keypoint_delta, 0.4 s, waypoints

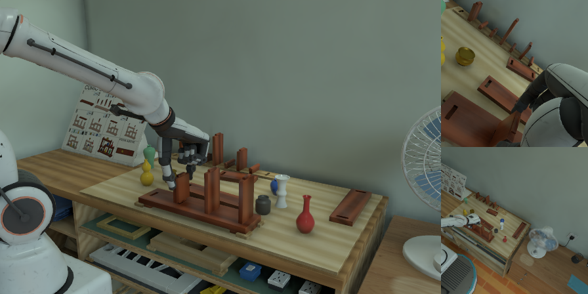R -105 373 992, 3 100 5, 54 -6 84, 31, tips 23 31 176, 21 101 177, 9 64 89, -14 61 79, -31 60 72. Base. Camera 475, 0 28 96, 100 0 0

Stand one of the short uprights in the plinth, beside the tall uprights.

R499506499510499515492500489t503533491i505469491m500500500r500500500l501500500 B501500501
